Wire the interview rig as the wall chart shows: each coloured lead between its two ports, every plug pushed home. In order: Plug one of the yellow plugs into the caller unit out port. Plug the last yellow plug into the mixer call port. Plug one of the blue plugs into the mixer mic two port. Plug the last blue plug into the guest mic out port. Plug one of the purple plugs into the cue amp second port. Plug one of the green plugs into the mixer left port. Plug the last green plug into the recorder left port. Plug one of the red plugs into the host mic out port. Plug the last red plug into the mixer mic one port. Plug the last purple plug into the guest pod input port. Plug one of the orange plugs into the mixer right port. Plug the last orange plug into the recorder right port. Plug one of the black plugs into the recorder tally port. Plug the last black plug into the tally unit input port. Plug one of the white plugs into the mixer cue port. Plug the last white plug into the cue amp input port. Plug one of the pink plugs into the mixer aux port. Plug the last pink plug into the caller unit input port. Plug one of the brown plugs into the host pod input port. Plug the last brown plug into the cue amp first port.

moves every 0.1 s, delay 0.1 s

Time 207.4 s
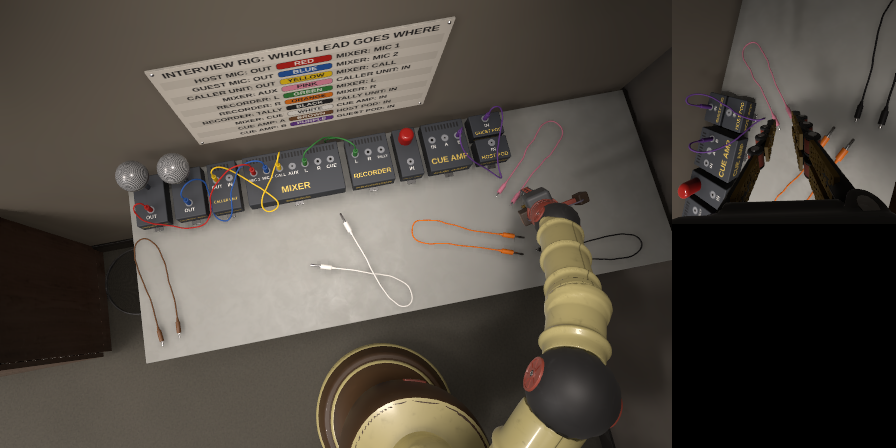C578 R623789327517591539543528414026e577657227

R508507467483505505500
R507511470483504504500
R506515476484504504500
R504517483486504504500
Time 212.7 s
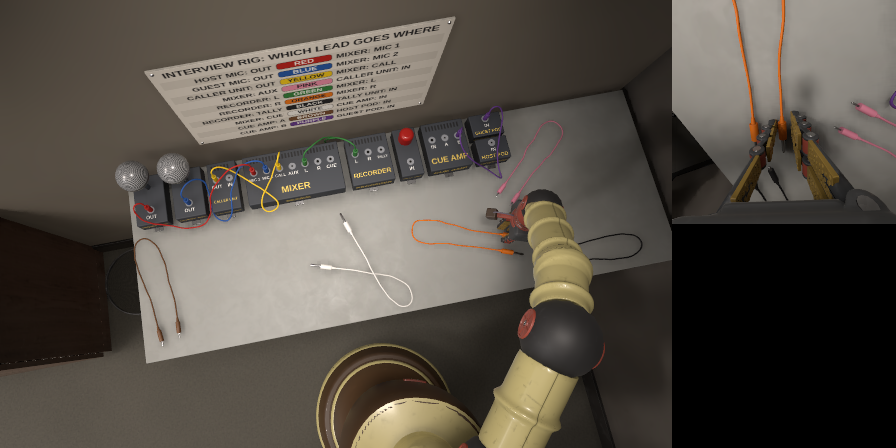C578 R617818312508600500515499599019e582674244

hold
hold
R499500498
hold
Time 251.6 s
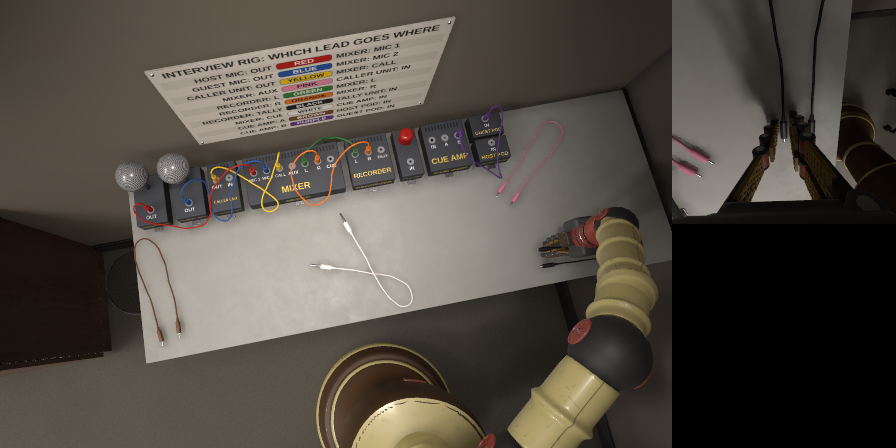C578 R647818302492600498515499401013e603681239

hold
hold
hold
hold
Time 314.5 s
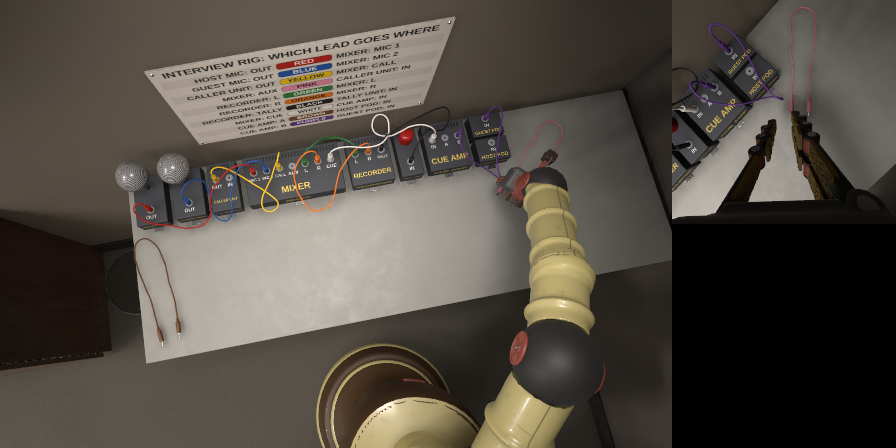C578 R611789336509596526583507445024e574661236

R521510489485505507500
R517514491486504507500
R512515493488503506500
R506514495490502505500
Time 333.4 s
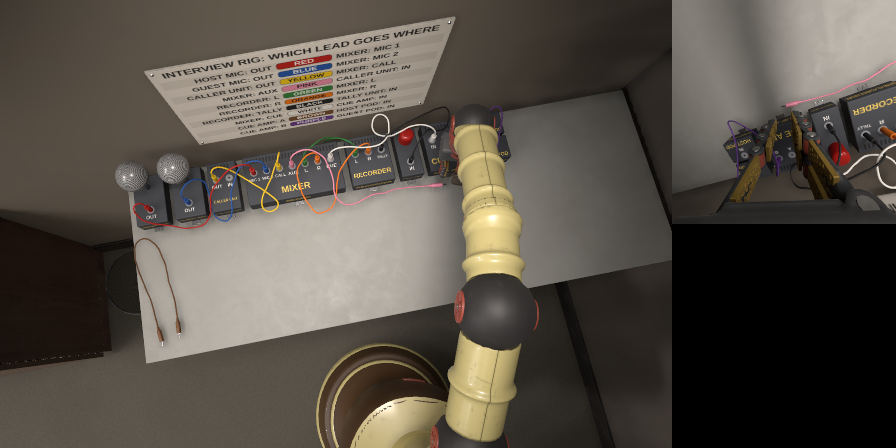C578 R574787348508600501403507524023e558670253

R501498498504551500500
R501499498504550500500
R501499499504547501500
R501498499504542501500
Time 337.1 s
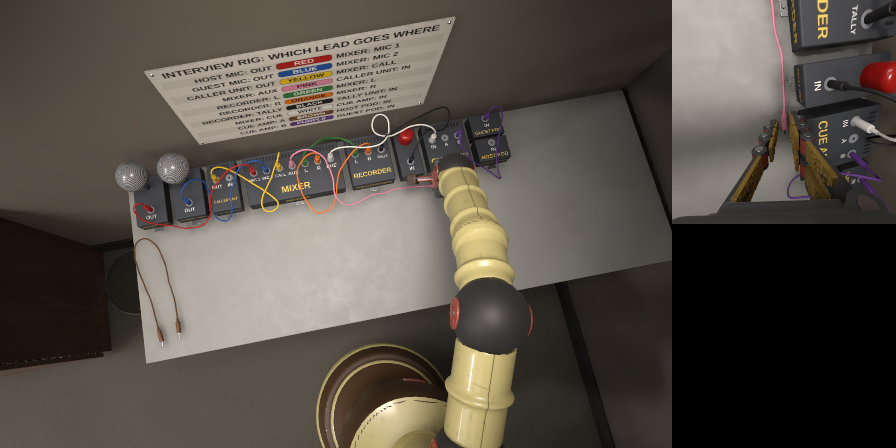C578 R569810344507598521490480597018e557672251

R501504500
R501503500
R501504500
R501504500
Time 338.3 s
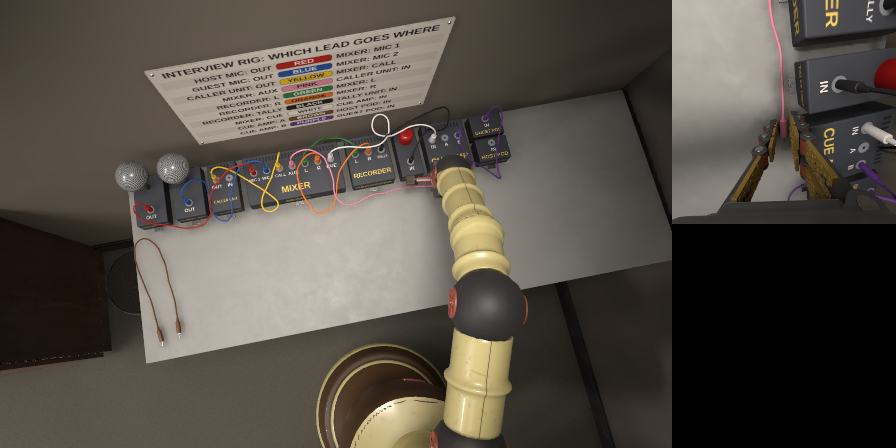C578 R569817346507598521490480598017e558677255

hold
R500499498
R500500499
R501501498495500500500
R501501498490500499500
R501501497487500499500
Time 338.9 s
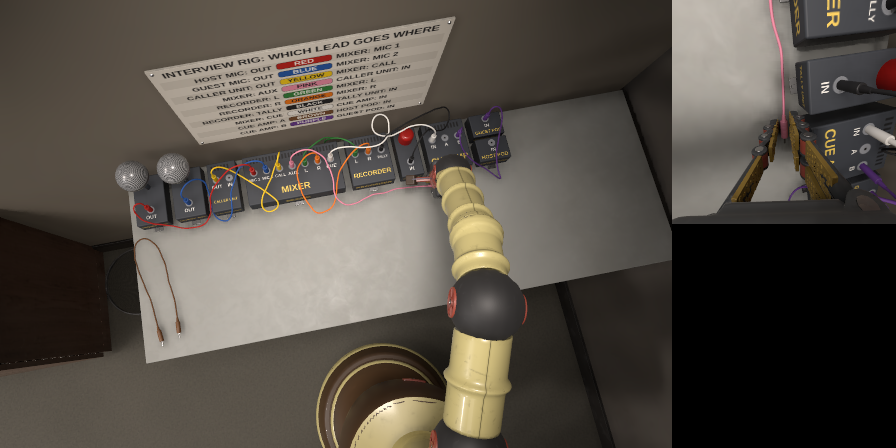C578 R569817346507598518490483598017e558678256

R502501497487500499500
R502500497492500499500
hold
hold
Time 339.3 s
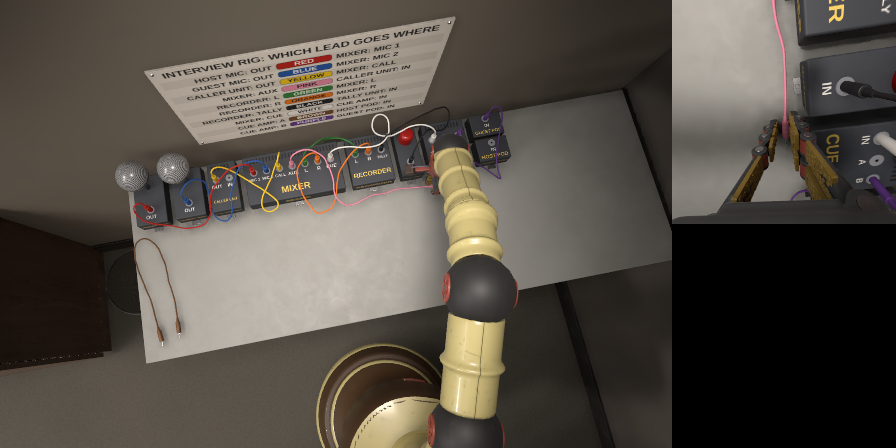C578 R569818346508600502490499599018e557684261

R501500497500500500482
hold
hold
hold
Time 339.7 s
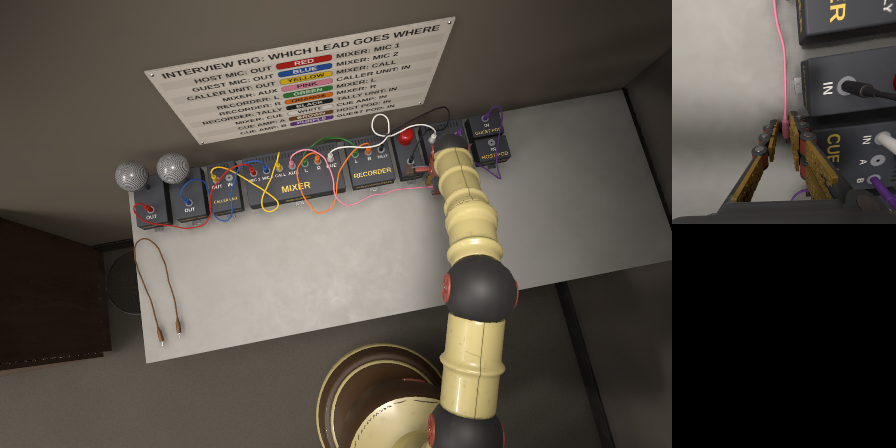C578 R569818345508600502490499599018e557684261

hold
hold
hold
hold
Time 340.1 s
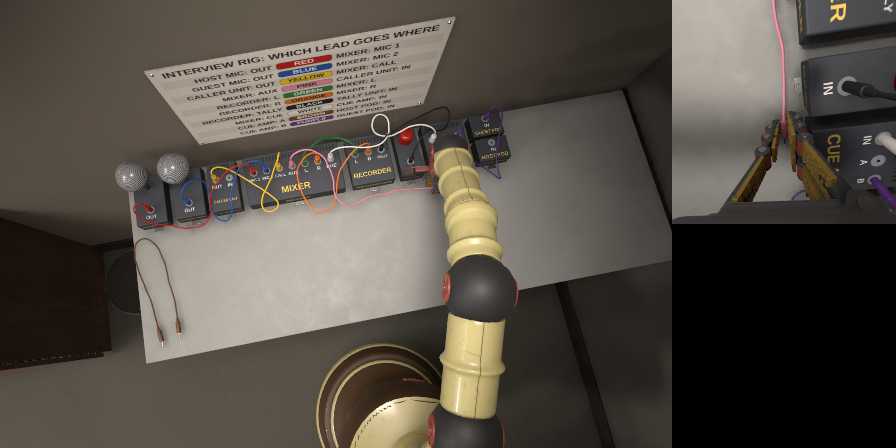C578 R569818345508600502490499599011e557684261

hold
hold
hold
hold
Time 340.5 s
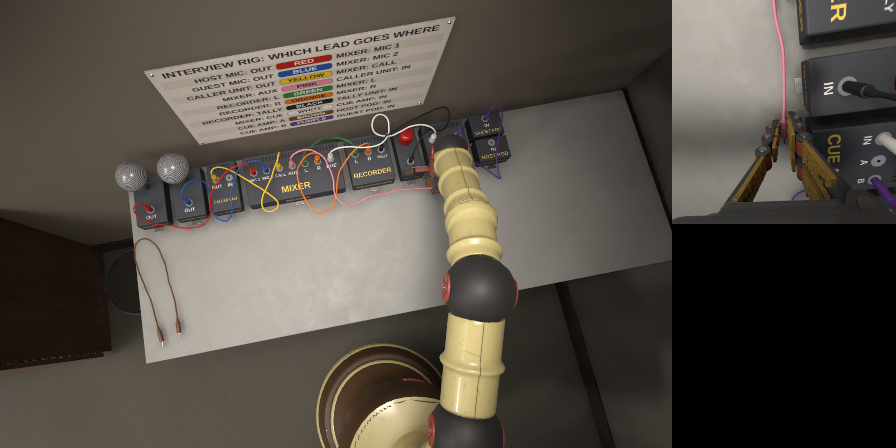C578 R569818345508600502490499599010e557684261

R502484499
R502467499
R502450500
R502445498
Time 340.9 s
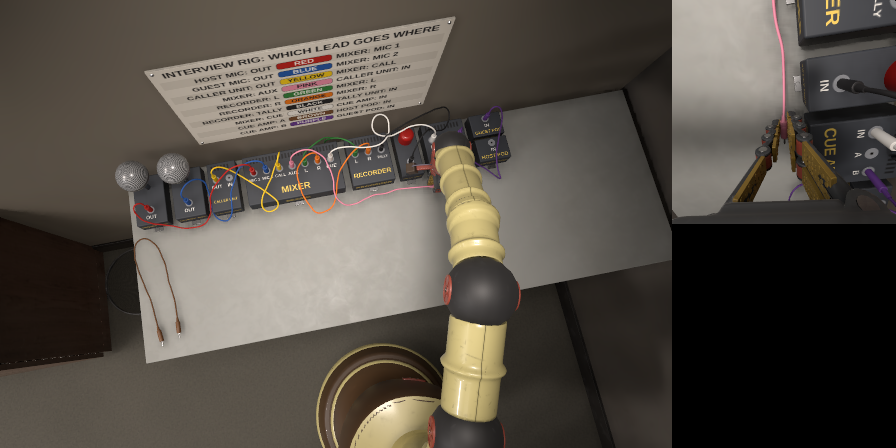C578 R570812345509600502490499599010e557680259

R500447498500496499500
R497453498500492497500
R493463499499488494500
R489472499499485492500
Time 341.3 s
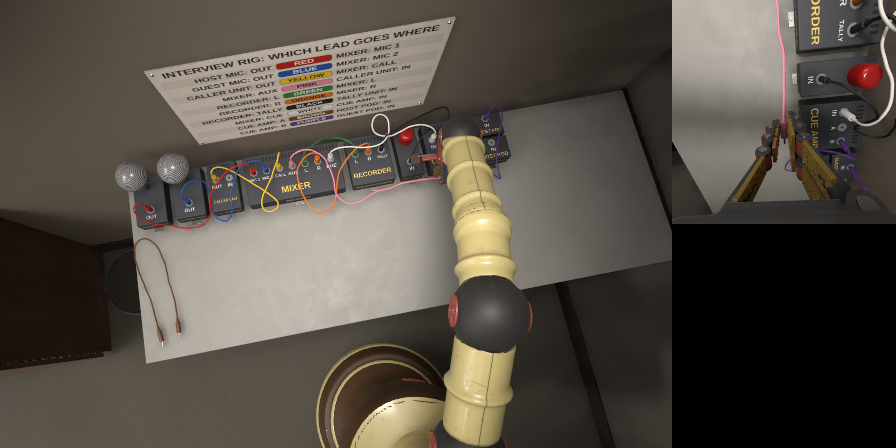C578 R569791345510599503484498599010e556669251

R485480498498483491500
R482483497498482492500
R481487497498482492500
R481491497497482492500
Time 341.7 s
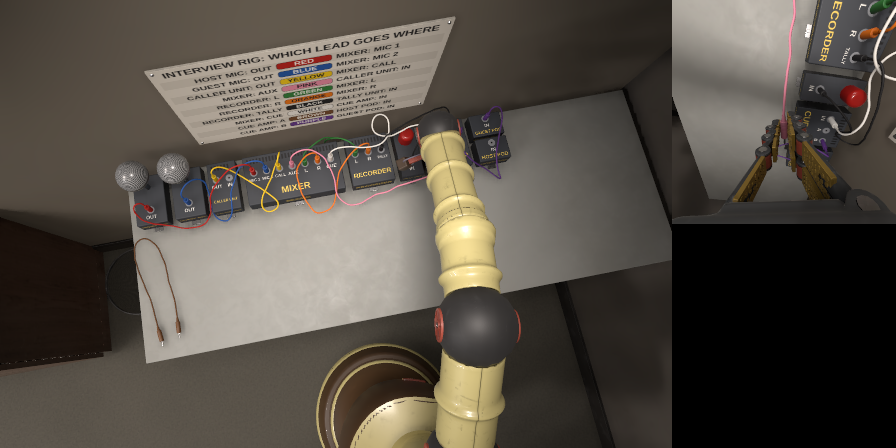C578 R563781344521598505461504592010e549664247

R481494497497483492500
R481497497496483492500
R480499496496483492500
R480499495496483492500
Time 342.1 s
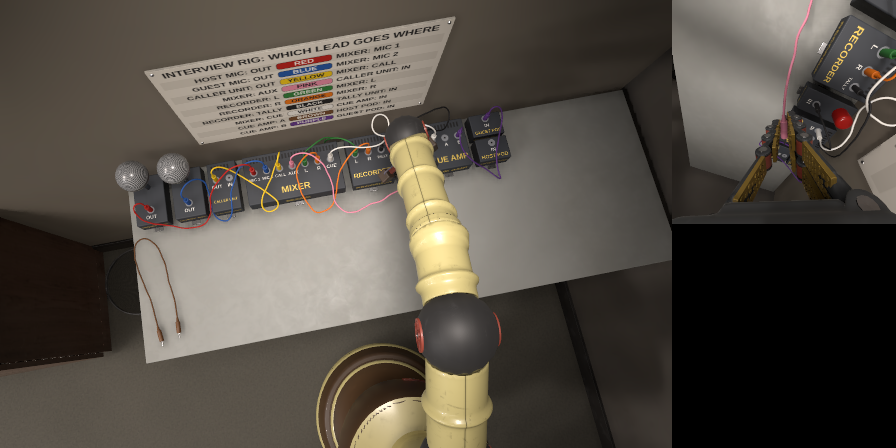C578 R555779343532595508439514578010e542663245

R479499495496483492500
R479500496496483492500
R480500497496483492500
R481500497495483492500
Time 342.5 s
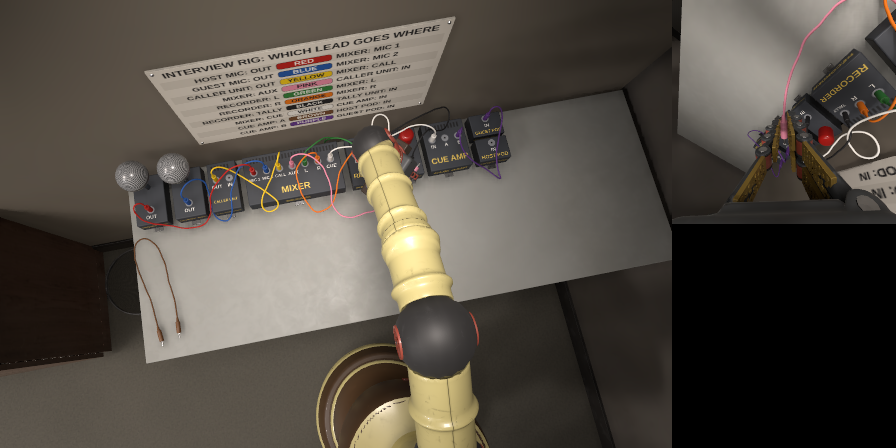C578 R545780342541591512424526559010e535663244

R480499496495483492500
R480499496496483492500
R480499496496484491500
R480499496496484491500
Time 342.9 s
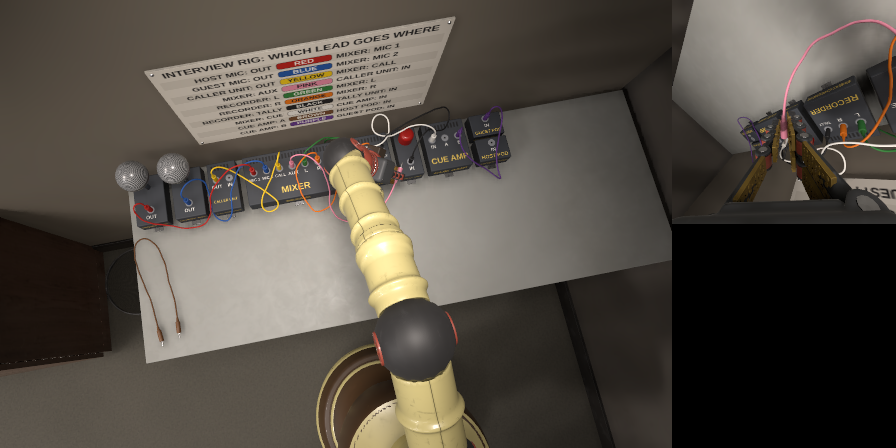C578 R536780340548586517416540536010e528664243

R480500496496483491500
R481500496496483491500
R481499496495484491500
R480499497495484491500
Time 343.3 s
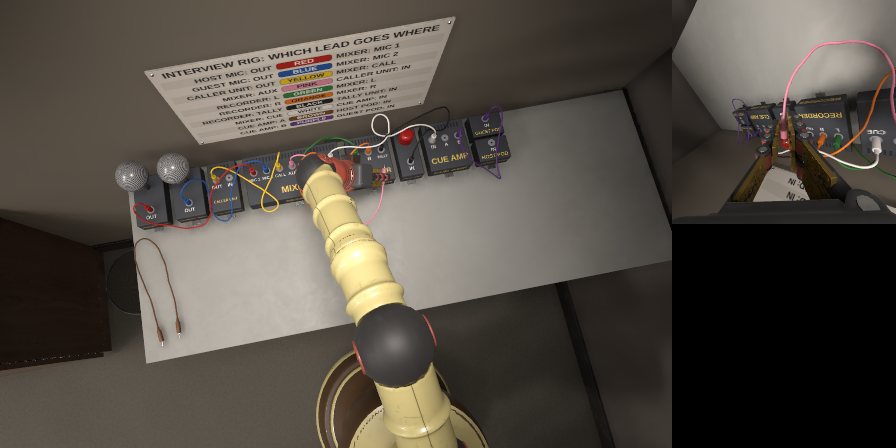C578 R528781339555580525416553512010e522665241

R480499497496484491500
R479499496496484490500
R479498496496484490500
R480499497496484490500
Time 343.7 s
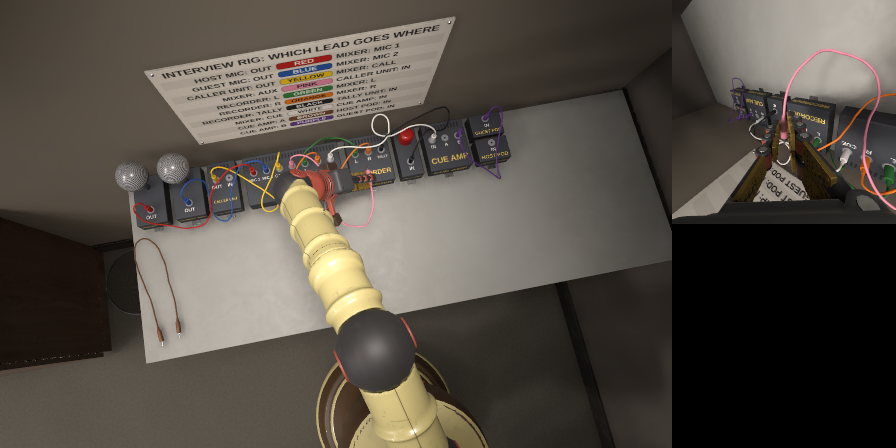C578 R518781338559574534425565489010e515666239

R480499497496484490500
R479499497496484490500
R478498497496484489500
R479498497496484489500
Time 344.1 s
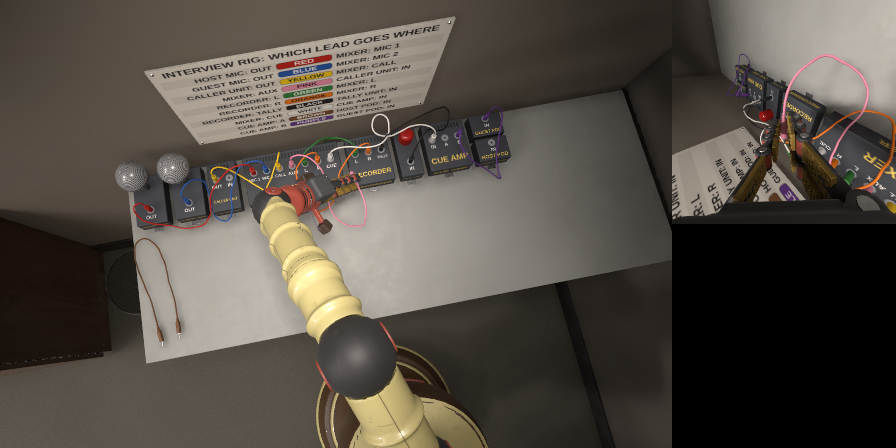C578 R509781337560567544441574468010e509668237

R479498497497485489500
R479499497497485489500
R478499497497485489500
R477500497497484489500
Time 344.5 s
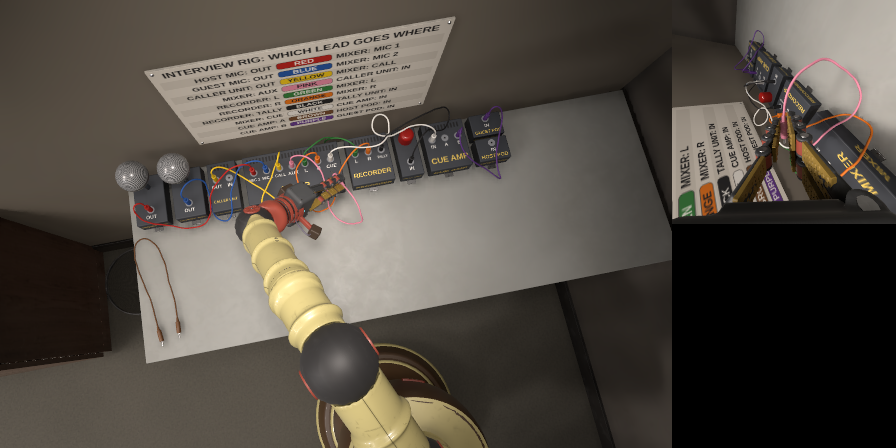C578 R499781336560559554463580453010e503669235

R477500497497484488500
R477500497497485488500
R478499496497485488500
R479499496498485488500
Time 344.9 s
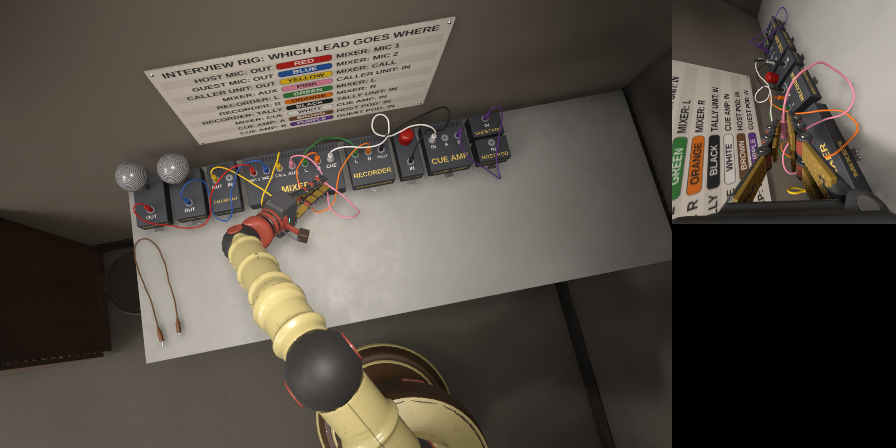C578 R488782335555551566493582443010e497672232

R479498496498485488500
R477498497498486488500
R477498496498486488500
R477499496499485487500
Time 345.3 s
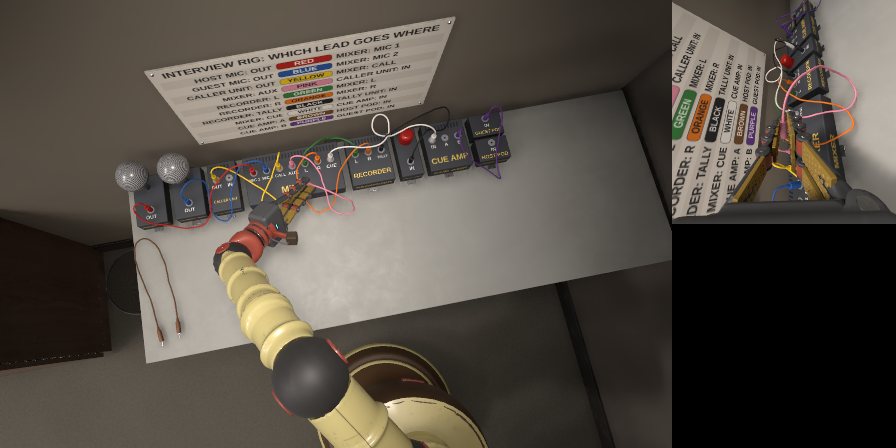C578 R479782334549544575518579442010e493673230

R477499496499485487500
R476499495499486487500
R475499496499486487500
R475499497500485487500
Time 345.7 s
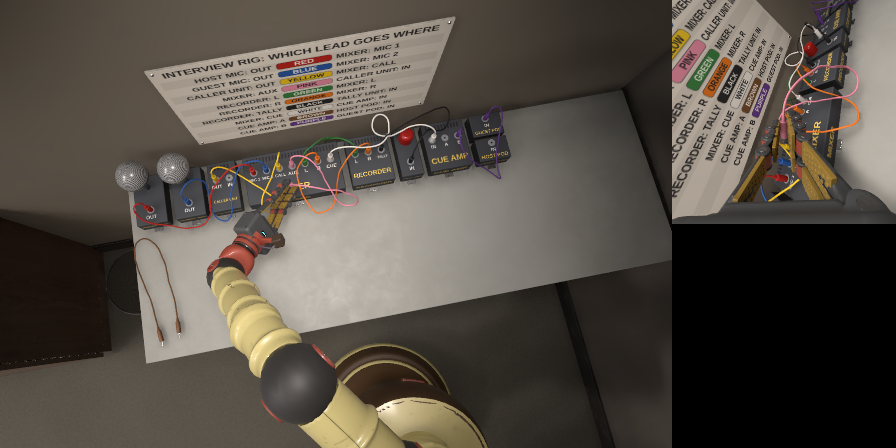C578 R469782332540537584545572447010e489675228

R475499497500485487500
R475500496500486487500
R474500495501486486500
R474500494502486486500
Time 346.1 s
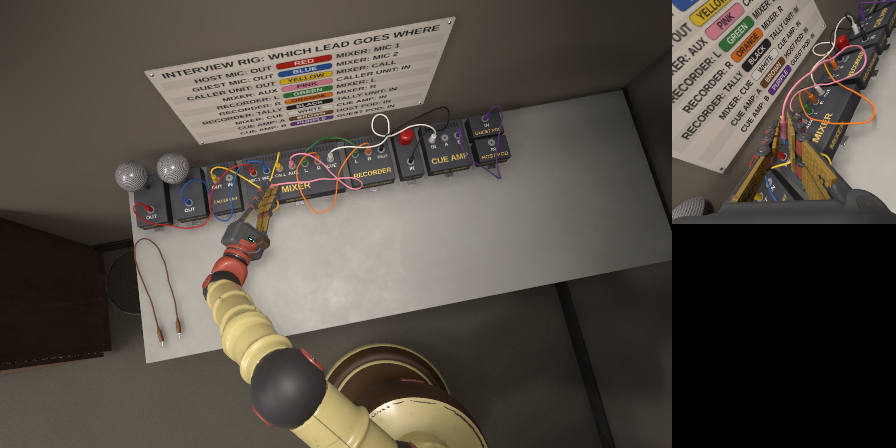C578 R457783331528530591568561459010e486678226

R473500495502486487500
R473499496502486487500
R473499497502486486500
R473499497503486486500
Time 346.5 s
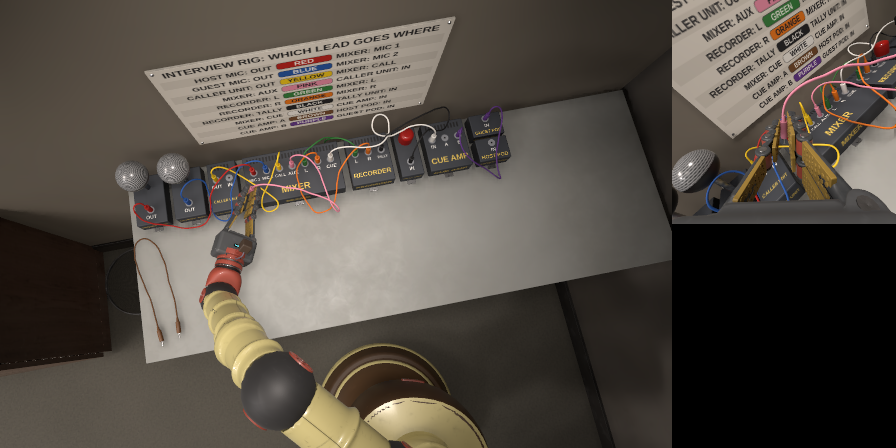C578 R444783329513522597588543479010e481682224

R472502500504487486500
R472505506505487486500
R478508515505488486500
R486510523506490485500
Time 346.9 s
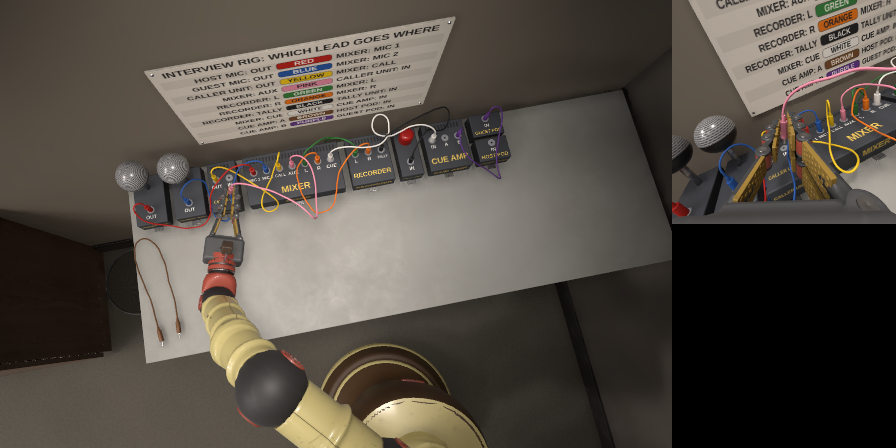C578 R431786331498515599597524498010e478689227

R492511526506491486500
R496513524506493487500
R499517518504495491500
R501520513502497495500
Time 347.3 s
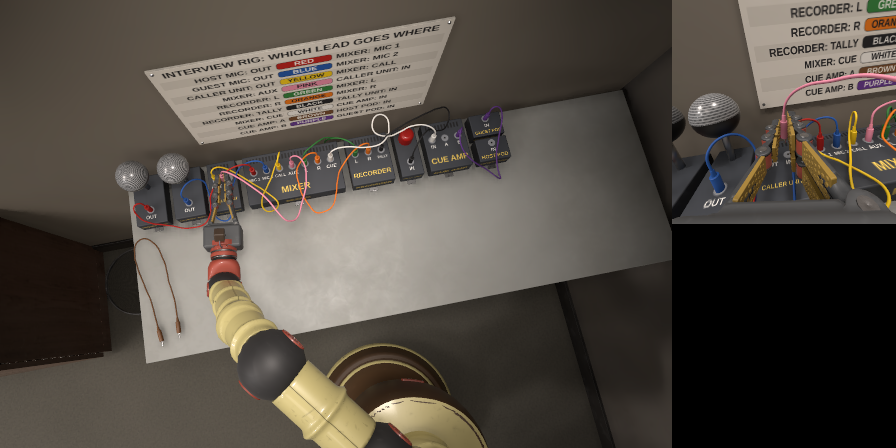C578 R427792341490508599599503510010e477699235

R502517507
R502511503
R501504501500500500500
R501500500
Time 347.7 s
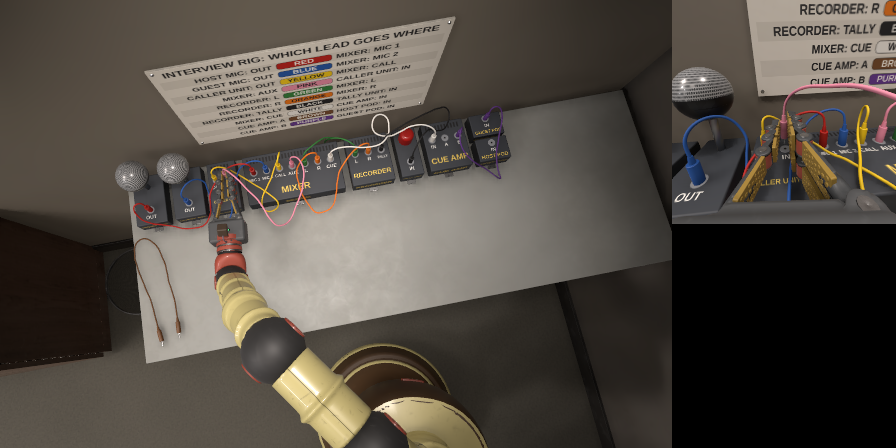C578 R427799344488507599599500512010e477704238

hold
hold
hold
hold
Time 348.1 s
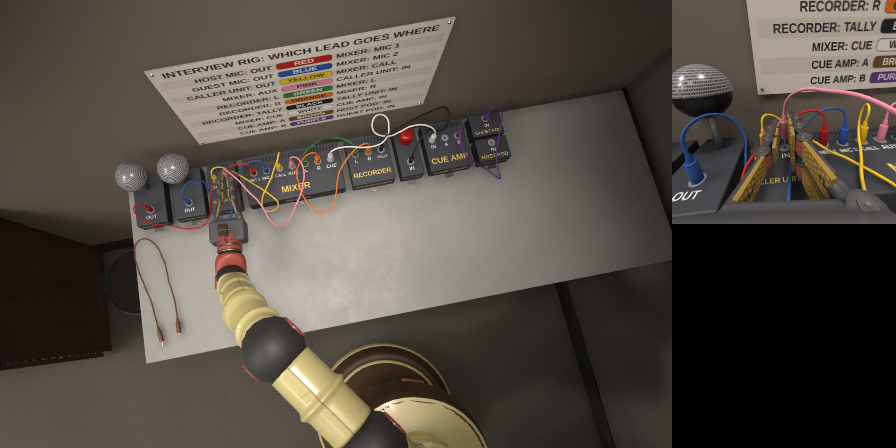C578 R427799345488507599599500512010e477705238

hold
hold
hold
hold
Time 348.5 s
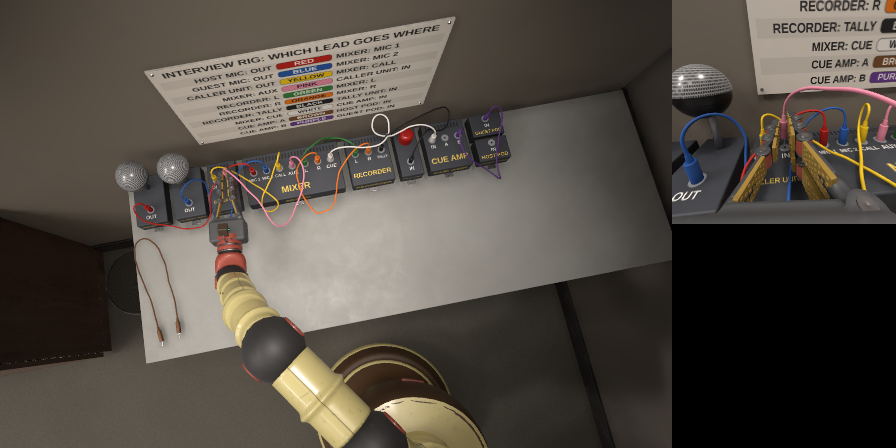C578 R427799345488507599599500512010e477705238

R501498499
R501500499
R502502499
R501503499
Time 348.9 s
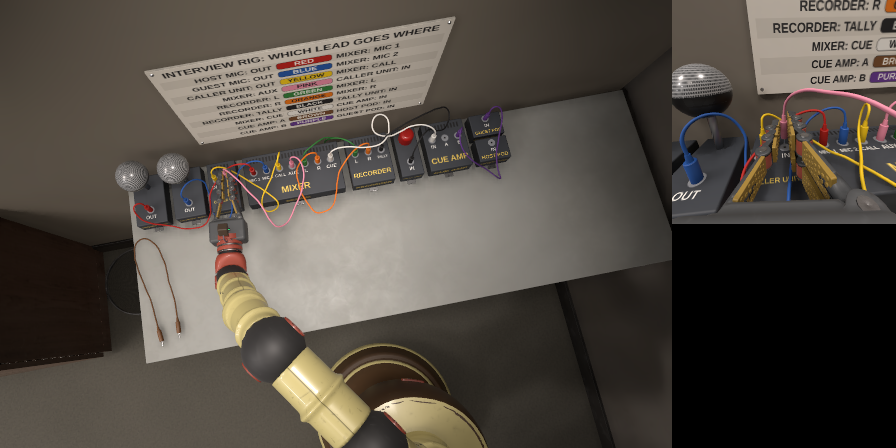C578 R427800345488507599599500512010e477705238

R501503499
R501503498
R502503498
R502504497499500500500
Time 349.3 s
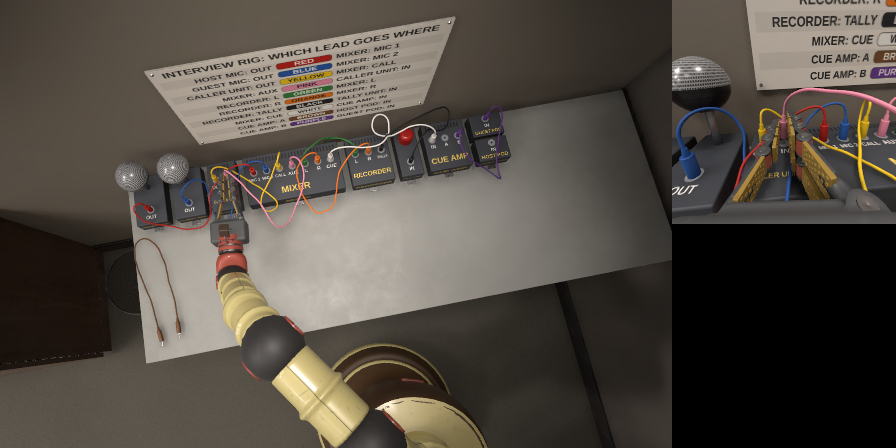C578 R427802345488507599599500512010e476707238

R502506497
R502509496
R503511496497500499500
R503508495
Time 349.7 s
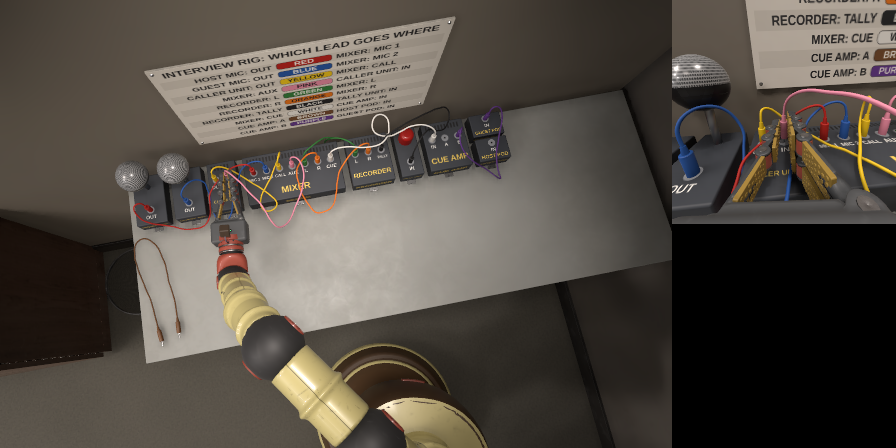C578 R427803345488506599599501512010e476709239

R504508496
R503510495
R503511495
R503510495
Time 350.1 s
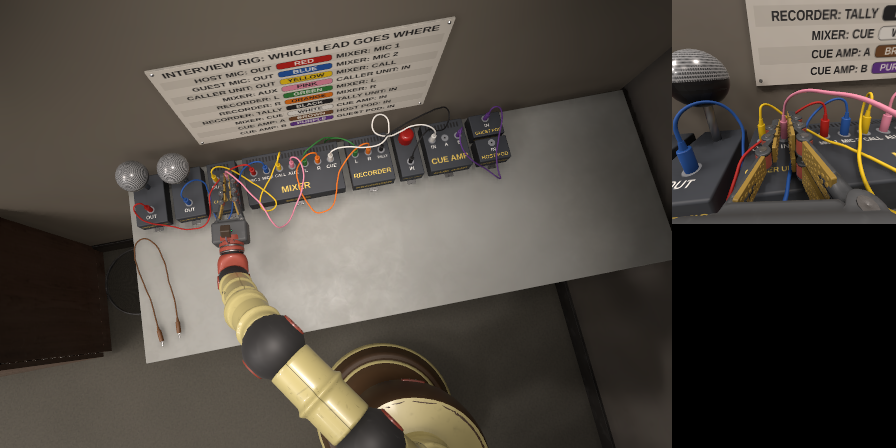C578 R427804345488506599599501512010e476710239

hold
hold
hold
R503502496
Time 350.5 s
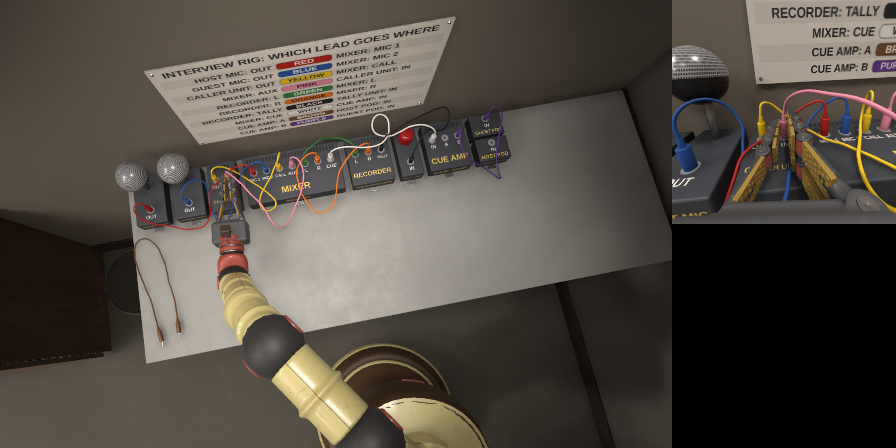C578 R427805345488507599599501512010e475710239

R502498496
R502497496
hold
hold
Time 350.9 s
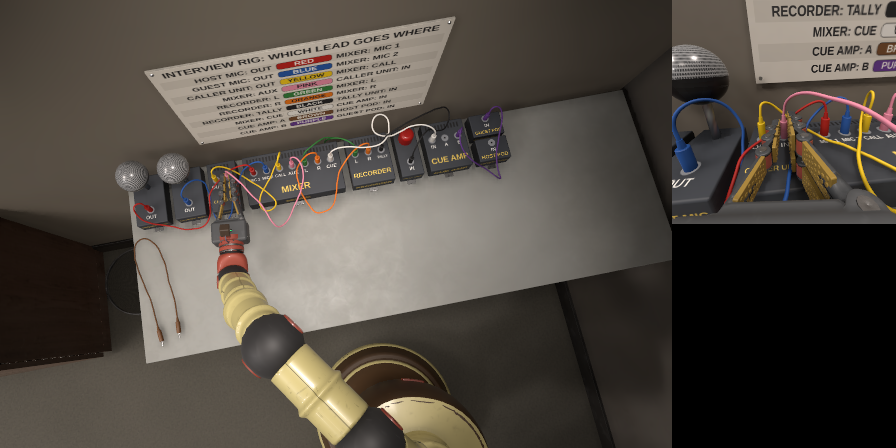C578 R427805345488508599599500512010e476709239

R501497498500500500500
hold
hold
hold
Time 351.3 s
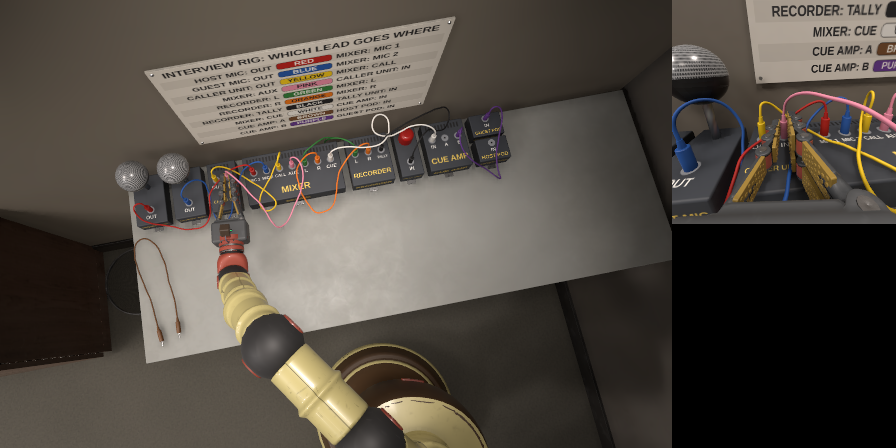C578 R427805345488508599599500512010e476709239

R501498499
hold
hold
hold
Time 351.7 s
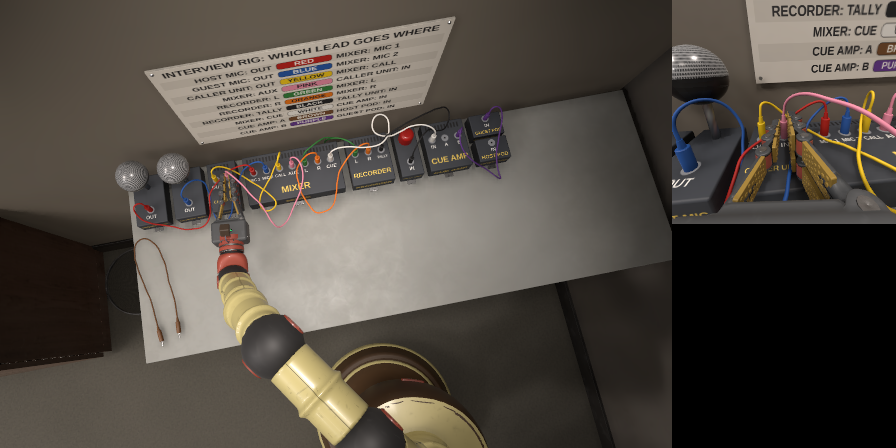C578 R427805345488508599599500512010e476709239

R501498499500500500514
R501498499500500500510
hold
hold
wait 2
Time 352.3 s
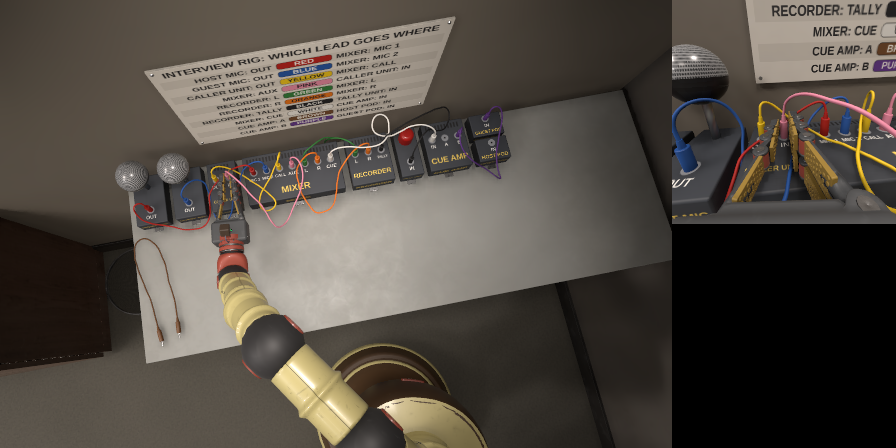C578 R427805345488508599599500512019e476709239

hold
hold
R504493483
R506488468499500500503
R506479463496503497500
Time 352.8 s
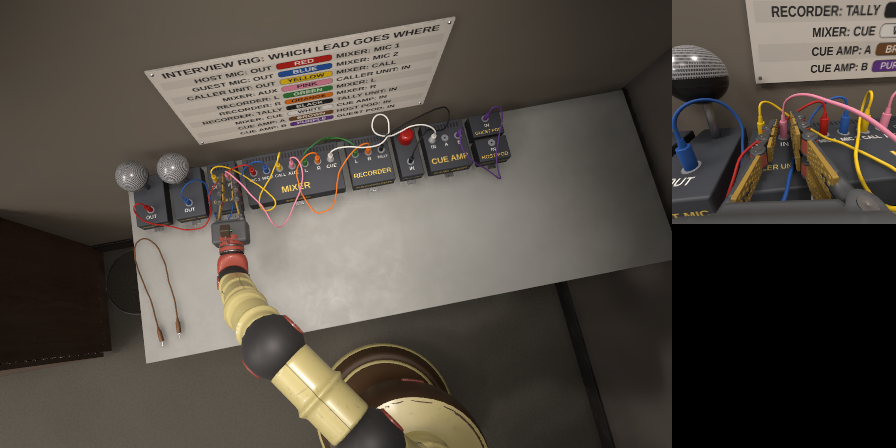C578 R427804343488509599599500512021e476708238

R504472466491507493500
R502468468487509492500
R500468467485509493500
R495474462483508494500
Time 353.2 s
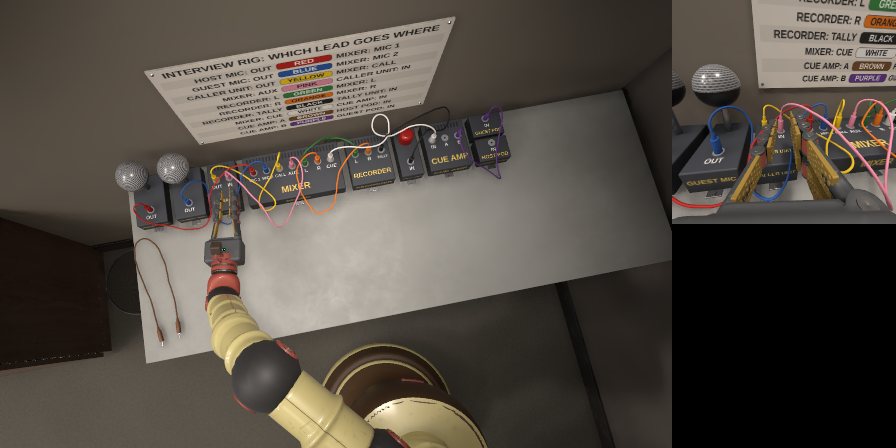C578 R429794328496520598600493505023e476690227

R489481458481506495500
R485489456480504496500
R482494456480503497500
R482499455480502498500
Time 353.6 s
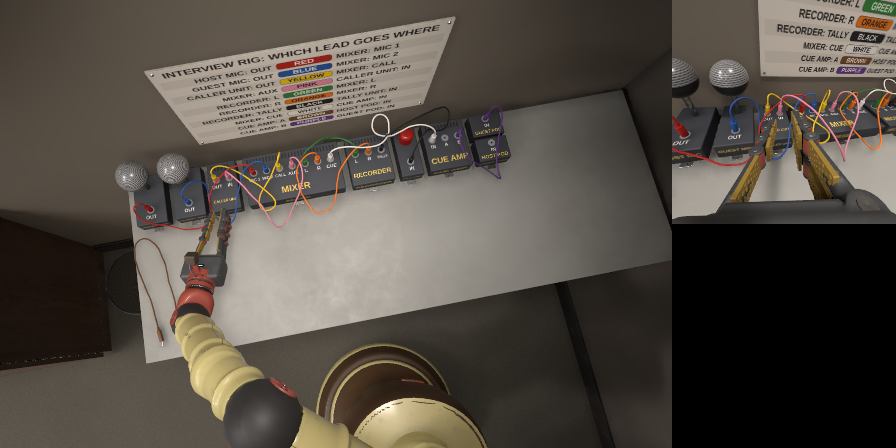C578 R426787311507545589599485500023e478674214

R481500454480501499500
R482501453480500500500
R482500453480499500500
R481501451479499501500
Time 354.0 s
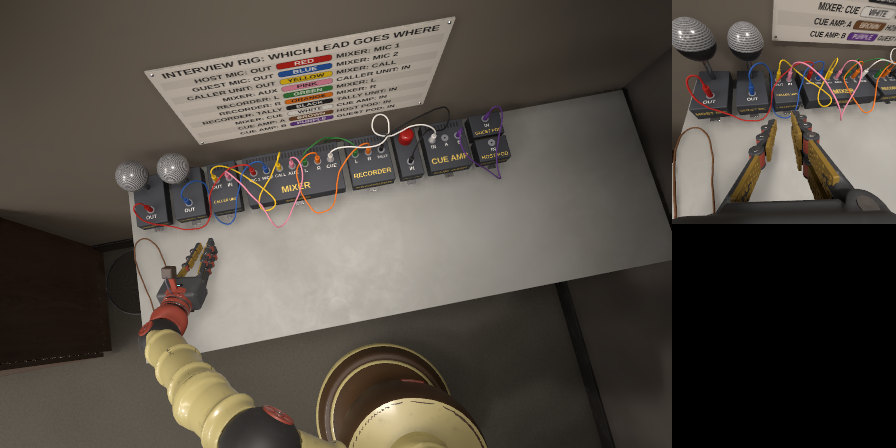C578 R418788292509568573599483503023e479666207

R479501451479499501500
R479501451479498501500
R479500452479498502500
R481500453480498502500
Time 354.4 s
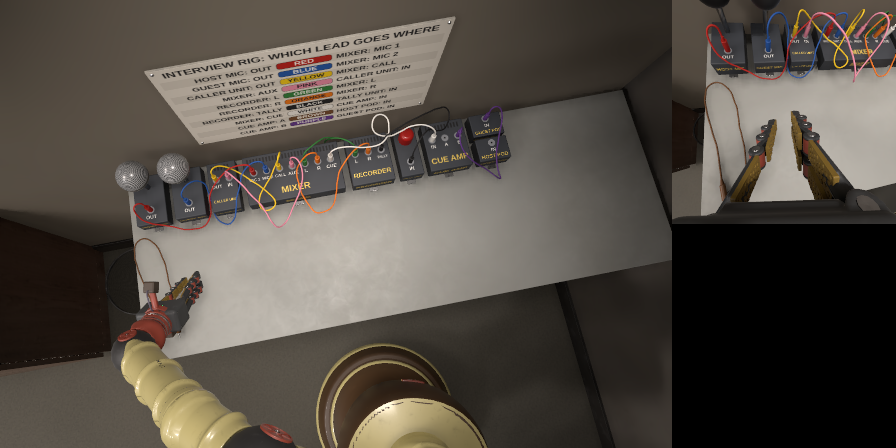C578 R410789271508586551598485509023e479662202

R482500454480497502500
R482502456479497503500
R483505460479497503500
R487510466481497502500
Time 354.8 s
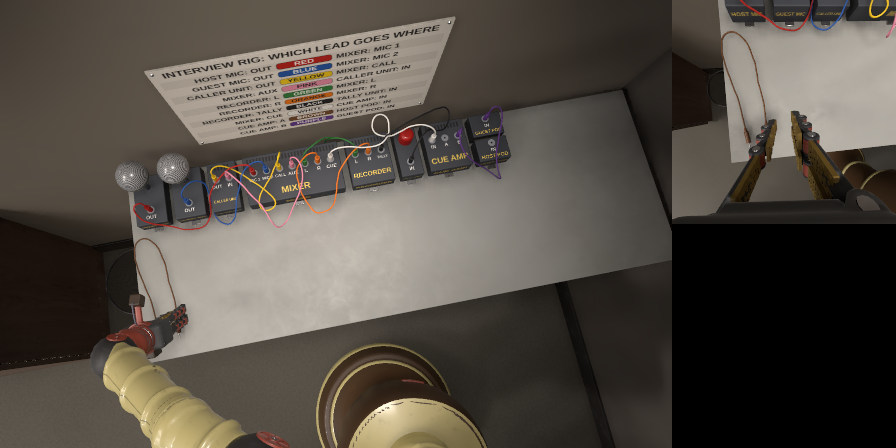C578 R402790252505597525598491516023e479661201

R490513472483498502500
R494515480485499502500
R496515488488500502500
R498514494492501501500
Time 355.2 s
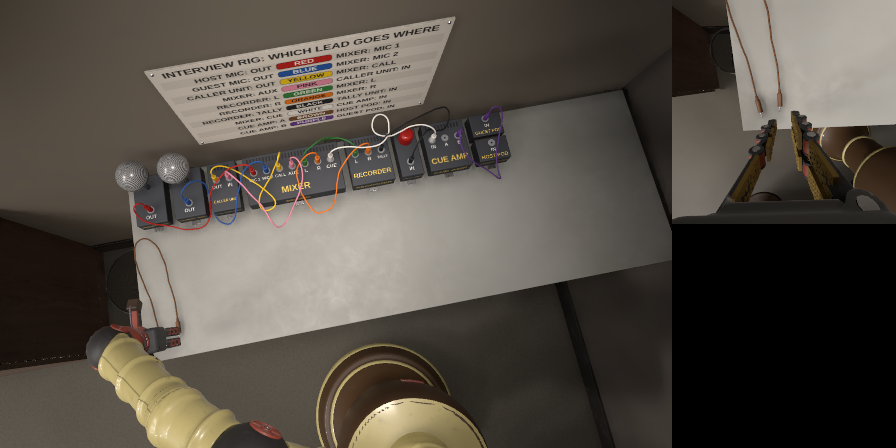C578 R398796240503600501598497521023e475665204

R500511497495501500500
R501505498497500500500
hold
hold
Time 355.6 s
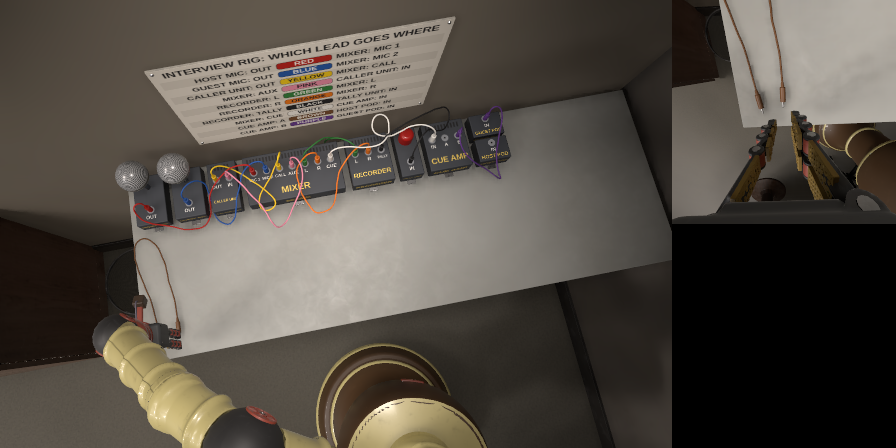C578 R397801239503600492598499520023e473669207

R500505506
R498513514
R496519518500501500500
R495520519
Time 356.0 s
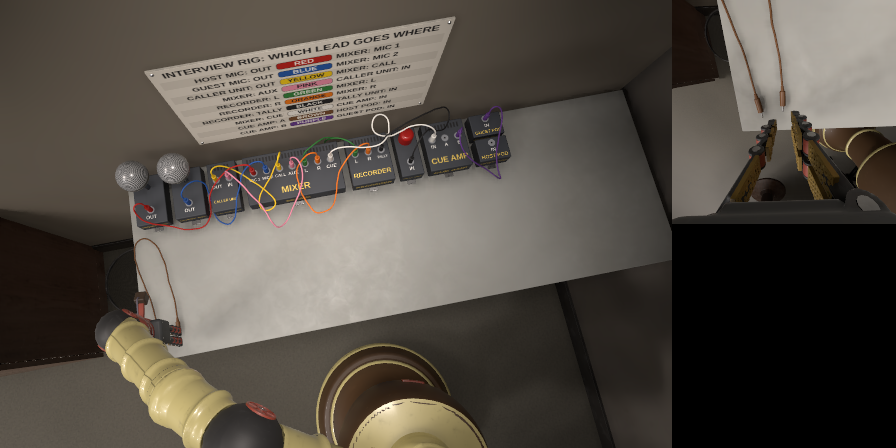C578 R397804242503600492598499520023e472672209

R498520514
R500519509
R500516505
R500512503
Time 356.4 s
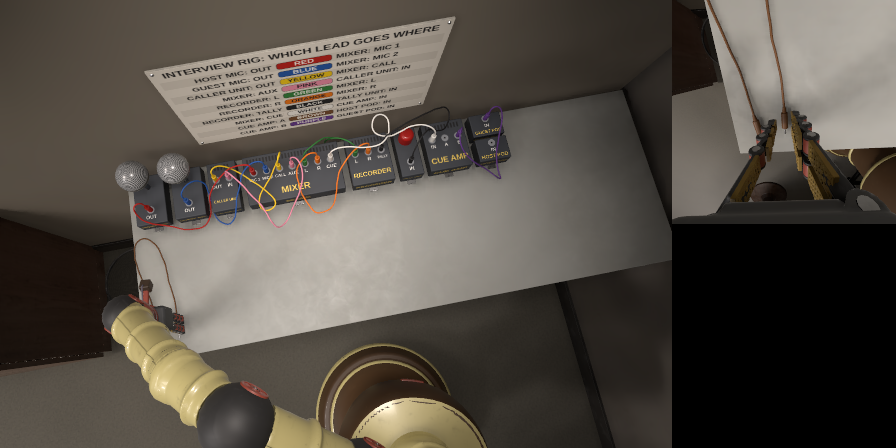C578 R395813248503600492598499519023e468680214

R500508501
R500505499
hold
hold
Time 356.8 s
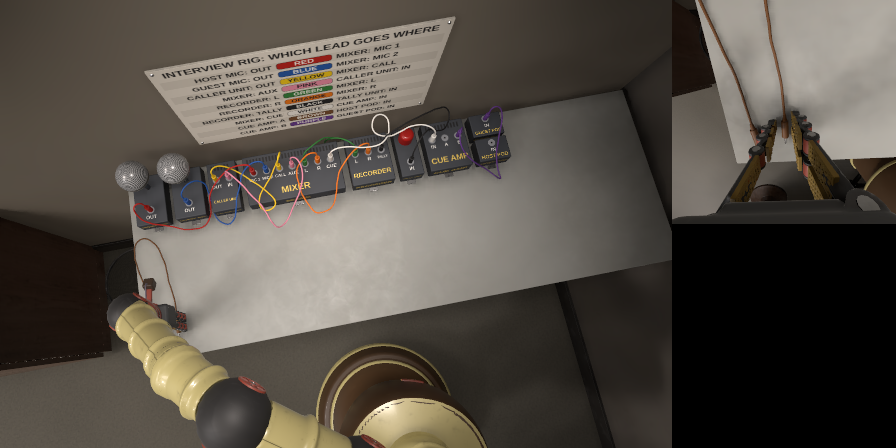C578 R395818249502600492598499519024e466683215

hold
R501501499500500500476
hold
hold
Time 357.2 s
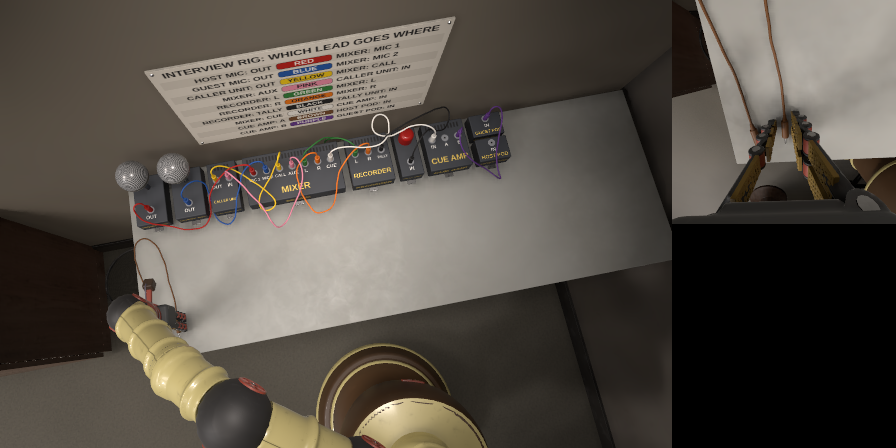C578 R395818249503600493598499519023e466683215

R501501499499500501500
hold
hold
hold
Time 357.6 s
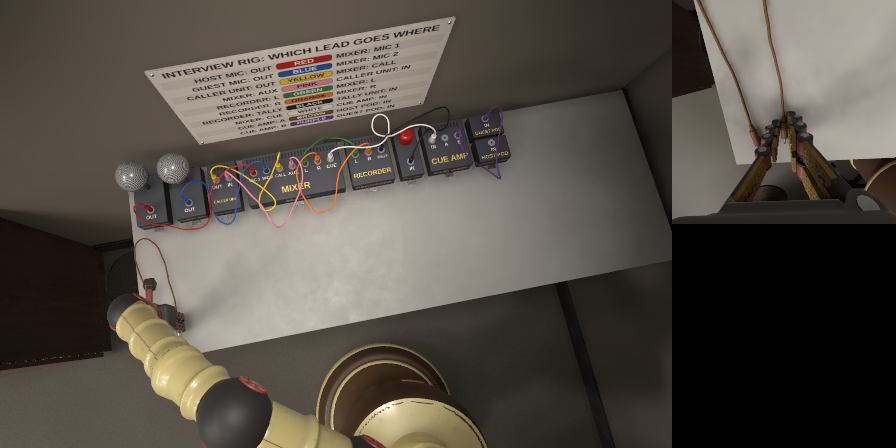C578 R395818250503600492598499519011e466683215

hold
hold
hold
hold
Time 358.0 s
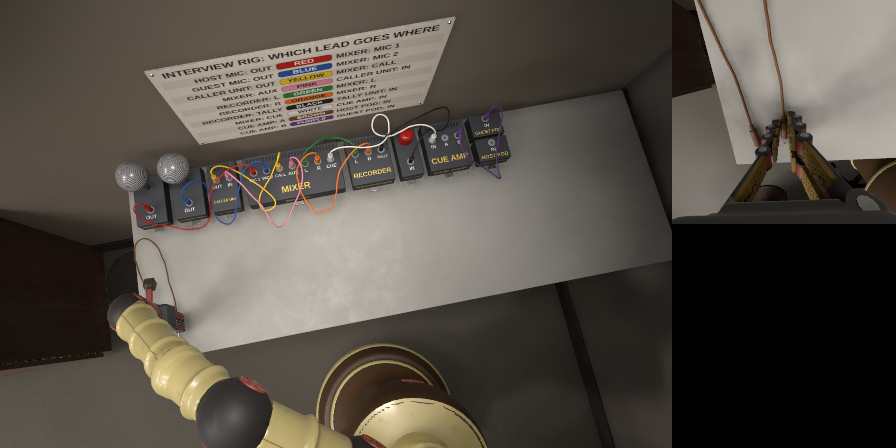C578 R395818250502600492598499519010e466683215

hold
R501485498501499503500
R501468499503499505500
R501450500505498508500
